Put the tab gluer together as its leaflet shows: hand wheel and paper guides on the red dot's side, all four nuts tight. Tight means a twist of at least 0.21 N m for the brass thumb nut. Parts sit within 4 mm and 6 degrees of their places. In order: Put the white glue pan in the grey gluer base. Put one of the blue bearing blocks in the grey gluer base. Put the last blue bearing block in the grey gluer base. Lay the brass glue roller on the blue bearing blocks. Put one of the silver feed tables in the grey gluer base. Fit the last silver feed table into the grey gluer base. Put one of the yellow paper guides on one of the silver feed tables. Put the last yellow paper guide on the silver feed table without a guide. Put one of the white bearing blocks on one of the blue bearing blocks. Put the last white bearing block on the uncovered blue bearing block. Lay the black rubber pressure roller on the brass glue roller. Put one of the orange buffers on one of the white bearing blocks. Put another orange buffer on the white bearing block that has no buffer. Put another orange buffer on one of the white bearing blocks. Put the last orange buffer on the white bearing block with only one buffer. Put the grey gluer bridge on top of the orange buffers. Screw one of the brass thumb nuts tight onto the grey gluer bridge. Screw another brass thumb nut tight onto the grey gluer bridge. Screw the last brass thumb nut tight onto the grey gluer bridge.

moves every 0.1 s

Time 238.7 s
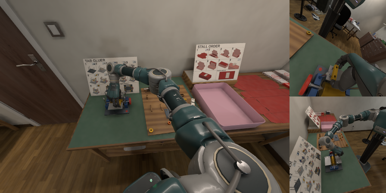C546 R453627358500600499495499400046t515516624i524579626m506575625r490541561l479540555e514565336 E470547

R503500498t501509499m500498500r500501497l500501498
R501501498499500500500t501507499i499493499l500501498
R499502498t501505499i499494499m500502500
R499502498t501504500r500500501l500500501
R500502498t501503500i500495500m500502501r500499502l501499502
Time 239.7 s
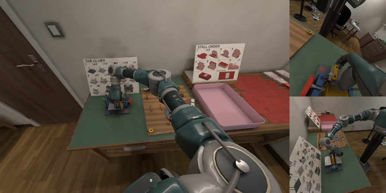C546 R454631358500600498495498400045t515517624i524579626m506574625r490541560l479540554e513567335 E470547

R500503499r500500501l500500501
R500501499501500500500t501507499i499494499m500499500
Rt502509500i499493500r500500499l500500499
R500499498t502509499r500501497l500501498
hold
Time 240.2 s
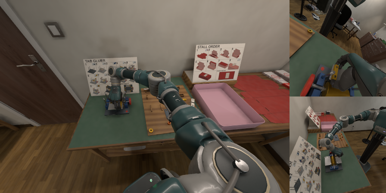C546 R454633358500600499495499400044t515517624i524579626m506573625r490542559l478540554e513568335 E470547

Rt501506499i500493499l500501499
Rt500504500i500494499m500501500
Rt500503500r500499501l501499501
Rt500503500i499496500
Rt500502500i500499500r499500500l500500501
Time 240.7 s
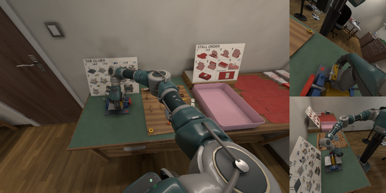C546 R454633358500600499495499400046t515516625i524579625m506574625r490541559l479540553e513568335 E470547

Rt500501500i500501500r500501499l500501499
Rt500499500i500502500m500501500
Ri500502500m500502500l500500499
Rt501498500i500502500m500503500
Rt500495500i500505500m500507500r500499501l500500501
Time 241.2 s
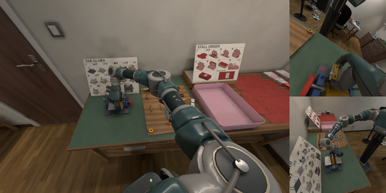C546 R454633358500600499495499400049t515515625i524582626m506576625r490542558l478541552e513568335 E470547

Rt500495500i500504500m500508501r500500502
Rt500496500i500501500r500500502l501497503
Rr500497504l501498504
R500498499m500501500r500497504l500499502
R500489499r500498503l500500502
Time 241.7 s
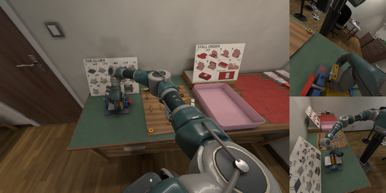C546 R454632358500600499495499400060t515510625i524584626m506584626r490539563l479539556e513568335 E470547

R501478499500501500500r500500502l500500502
R507471505500506500500
R515469512500512500500r500501501l501500502
R523471518500516500500r500501501e526485505
R528474521500518500500r500501501l500500501e529486504
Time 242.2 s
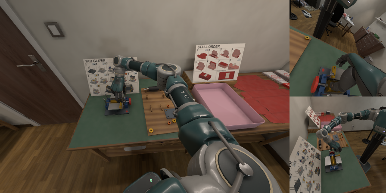C546 R462618364500600499477499403060t515509625i524584626m506584625r491540565l479539559e522561338 E470547

R530477522500518500500e529490502
R532479522500518500500e529490501
R533481521500519499500
R535483520500519499500
R536485520500519500500
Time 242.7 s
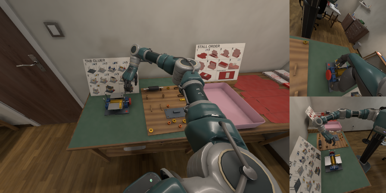C546 R479607376500600499445499416060t515509625i524584626m506584625r491540566l478539560e539556338 E470547

R538487519501519500500
R539489517501518500500
R540491515500518500500e530495494
R541494514500519500500
R542495514501519500500
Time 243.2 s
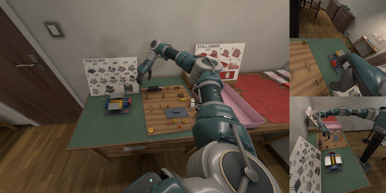C546 R500603385500600499420500440060t515509625i524584626m506584625r491540566l478539560e556554334 E470547

R543498511501518500500
R543501509500518500500
R543503507500519500500
R543505506500519500500e529500485
R543508503500518500500e528499484
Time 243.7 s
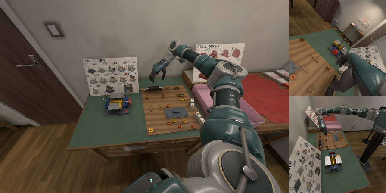C546 R523605390500600499404499471060t515509625i524584626m506584625r491540566l478539560e573555327 E470547

R543510502500518500500
R543512500501519499500
R542514499501518499500
R542516496500516500500
R543519495500513500500
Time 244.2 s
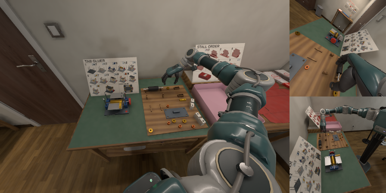C546 R544612390500600500400500500060t515509625i524584626m506584625r491540566l478539560e587556316 E470547

R545522493501508500500
R546525492
R544528491500500500500
R541529490
R534527490
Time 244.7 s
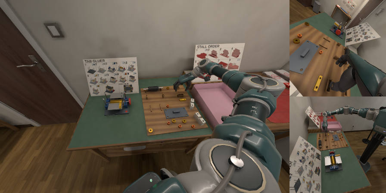C546 R569627386500600500400500507060t515509625i524584626m506584625r491540566l478539560e593558310 E470547

R527525491
R516522493
R507519496
R502511498
R500503498
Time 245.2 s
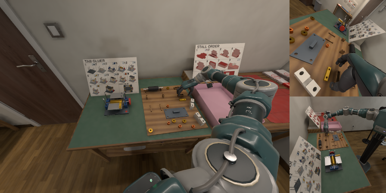C546 R576637384500600500400500507060t515509625i524584626m506584625r491540566l478539560e592561310 E470547

hold
hold
hold
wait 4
R498499498
hold
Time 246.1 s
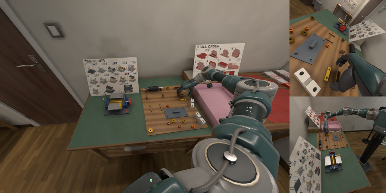C546 R575636384500600500400500507060t515509625i524584626m506584625r491540566l478539560e592561310 E470547

hold
hold
R500504495t500498500i500502500m500502500
R499509492
R499512491
R498513492
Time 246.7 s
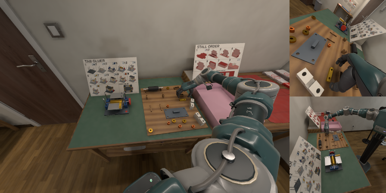C546 R575640382500600500400500507063t515508625i524586626m506586625r491540566l478539560e593562310 E470547

R498515495
R499516498501499501500e491506509
R499513498
R499507499
hold
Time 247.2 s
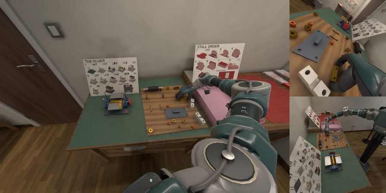C546 R575647381499600501400499506063t515508625i524586626m506586625r491540566l479539560e591563311 E470547

R500500498
hold
hold
Rt500502500i500498500m500497500
Rt500508500i500493500m500495500
Rt500509500i500491500m500495500
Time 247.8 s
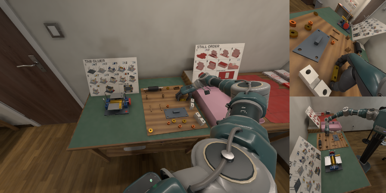C546 R575648381499600501400499506055t515512625i524581626m506583625r491540566l478539560e591564311 E470547

Rt500504500i500495500m500495500
Rt500503500i500496500m500495500
Rt500505499i499496499m500497499
Rt501520497i499490499m500492498r499500498l500501498
Rt502531492i498484497m500488496r500500497l501500497
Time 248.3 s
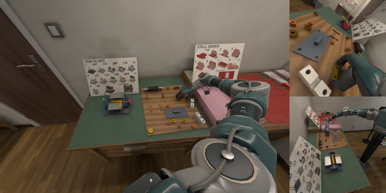C546 R575648381499600501400499506046t515516624i524578625m506576624r490540565l478539559e591564311 E470547

Rt503525494i498485497m500491497r500500497l501501497
Rt503518496i498483497m500496499r500500497l501501497
R499498498t504509499i499484498m500502502r500500497
R499491499t503505500i499486499m500504503r500500497l500500498
R499481499500501499500t503503500i498488499m500505502r500500497l500500498
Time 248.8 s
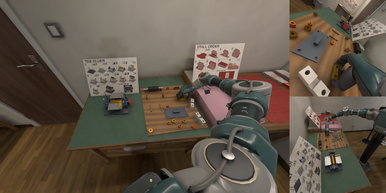C546 R575645382499600501400499506042t515518624i525579626m506570624r490540560l479540554e592563311 E470547

R495472498500504499500t502503500i498491499m500505501l500500498
R489466498500507500500t502504499i499493499r499501499l500501499
R476466498500512501500t501504499m500503500
R463469499500516501500i500494499r500501502l500500502
R454474499500518500500t500504500r500500503
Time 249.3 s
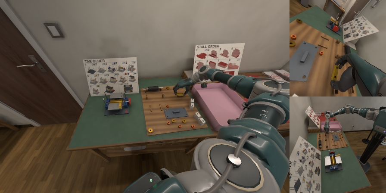C546 R563630382499600501403499526046t515515624i524577625m506575625r490541559l478541554e599557303 E470547

R451477499500519500500t501508500i499494500m500499500
R449480499500519501500t501511499i499493499m500498500r500501499l501500499
R450482499500519501500t501512499i499492499m500497500r500501497l500501498
R449484500500519501500t501509499i499492499m500499500
R448486499500519500500t501507499i499493499m500501500r500501498
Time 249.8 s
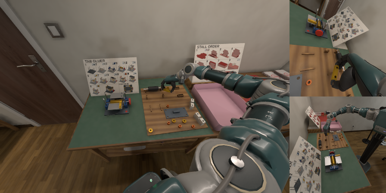C546 R537621383500600501418499557044t515516624i524578626m506573625r490542558l478542553e600555302 E470547

R447487499500519500500t501505499m500502500r500501500
R447488499500519501500t501504499i499494499r500500501l501499501
R448488499500519501500t501504500r500499503l501499502
R448489499500519500500t501507500e476502527
R447491499500519500500t502510500i499493500m500499500r500500501
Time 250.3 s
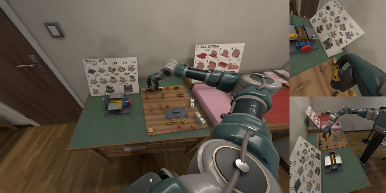C546 R509615383500600500442500581046t515515624i524577625m506575625r490541560l479541555e591557313 E470547

R447491500500519500500t502511499m500498500r500501498l500500499
R447493499500519500500t501509499m500499500l500500498
R447493499500519501500t501506499i500493499
R447494499500519501500t501504499m500502500e450501529
R447495499500519500500t501503500i500494499r500499501l500500501
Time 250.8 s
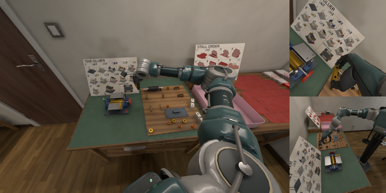C546 R484612383500600500469500595045t515516624i524578626m506574625r490542558l478541553e569558329 E470547

R447497499500519500500r500499502l500500502
R448501499500519500500r500499503l501499503
R451507499500518500500t501507499
R457514498500516500500i499495499l501500500
R474523498500510500500m500499500r500500499e465509503
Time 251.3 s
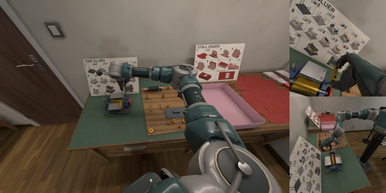C546 R457616384500600500504500600046t515515624i524578626m506575625r490541561l479540555e539562338 E470547

R492531498t501507499i499493499l500501499
R501529499t501509499m500498500r499501498l500501498
R501523499i499492499r499501498
R499512499r500501498l500500498
R499504498t501507499i499493499m500501500
